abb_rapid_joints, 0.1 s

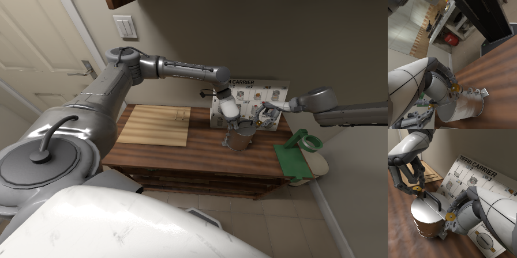R joints 98 47 -131 86 11 25 109, 660 -82 174, -28 21 -94, 61 79 -1, 19, tips 15 31 134, 25 67 135, 6 67 134, -11 44 64. L joints 76 50 -75 104 120 -58 -90, 576 47 176, 22 -26 -94, 77 64 0, 18, tips 16 -32 134, 26 -67 135, 6 -66 135, -11 -47 60. Torso joints 727. Base. Head 25 51. Camera 126 33 659, 57 27 -78, 43 -90 0
T_ROB_R: MoveAbsJ [98.2,47.3,-130.7,86.3,11.2,25.1,109.0], vmax, fine, tool0;
T_ROB_R: g_MoveTo 19.4;
T_ROB_R: Set_thumb [15.5,31.5,133.7];
T_ROB_R: Set_index [25.4,67.3,134.9];
T_ROB_R: Set_middle [5.9,66.9,134.4];
T_ROB_R: Set_ring [-10.5,44.2,63.9];
T_ROB_L: MoveAbsJ [75.5,49.7,-74.7,103.7,120.4,-58.0,-89.9], vmax, fine, tool0;
T_ROB_L: g_MoveTo 18.3;
T_ROB_L: Set_thumb [15.6,-32.1,133.7];
T_ROB_L: Set_index [25.9,-67.0,135.1];
T_ROB_L: Set_middle [5.9,-66.3,135.1];
T_ROB_L: Set_ring [-10.7,-46.8,60.4];
Set_torso [726.6];
Set_base [0.0,0.0,0.0];
Set_head [25.2,51.0];

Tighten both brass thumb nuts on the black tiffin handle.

T_ROB_R: MoveAbsJ [98.5,50.0,-129.6,93.9,13.6,11.9,114.4], vmax, fine, tool0;
T_ROB_R: g_MoveTo 4.3;
T_ROB_R: Set_thumb [17.3,53.7,126.7];
T_ROB_R: Set_index [23.4,55.5,132.0];
T_ROB_R: Set_middle [5.9,58.2,130.6];
T_ROB_R: Set_ring [-10.5,45.2,60.9];
T_ROB_L: MoveAbsJ [75.5,49.7,-74.6,103.7,120.3,-58.1,-90.0], vmax, fine, tool0;
T_ROB_L: g_MoveTo 3.4;
T_ROB_L: Set_thumb [8.6,-61.2,122.7];
T_ROB_L: Set_index [23.3,-50.5,129.3];
T_ROB_L: Set_middle [5.4,-51.9,128.5];
T_ROB_L: Set_ring [-10.7,-46.1,60.7];
Set_base [0.0,-0.1,0.0];
